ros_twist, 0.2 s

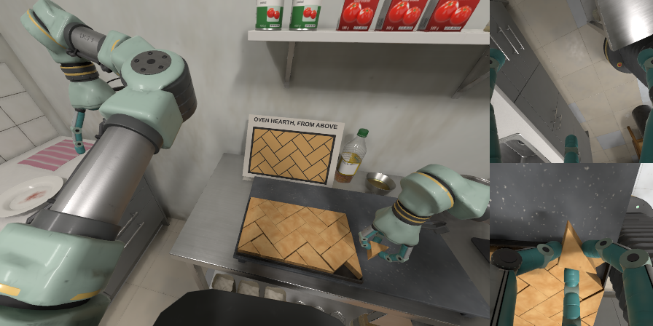R 398 -318 138, 0 0 -100, -86 51 0, 24, tips 0 -19 146, 18 11 146, -16 10 146. L 485 433 379, 0 0 -100, 0 -100 0, 142, tips 0 82 147, 71 -41 147, -71 -41 147. Base. Camera 112 11 628, 77 11 -63, 14 -99 0

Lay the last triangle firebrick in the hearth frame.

right_twist: {linear: {x: -0.059, y: 0.086, z: -0.001}, angular: {x: 0.04, y: 0.00, z: -0.67}}
right_gripper: {position: 0.009}
right_thumb: {thumb_x: 0.000, thumb_y: 0.000, thumb_z: 0.000}
right_index: {index_x: 0.000, index_y: 0.000, index_z: 0.000}
right_middle: {middle_x: 0.000, middle_y: 0.000, middle_z: 0.000}
left_twist: {linear: {x: 0.000, y: 0.000, z: 0.000}, angular: {x: 0.00, y: 0.00, z: 0.00}}
left_gripper: {position: 0.142}
left_thumb: {thumb_x: 0.000, thumb_y: 0.000, thumb_z: 0.000}
left_index: {index_x: 0.000, index_y: 0.000, index_z: 0.000}
left_middle: {middle_x: 0.000, middle_y: 0.000, middle_z: 0.000}
cmd_vel: {linear: {x: 0.000, y: 0.000}, angular: {z: 0.00}}
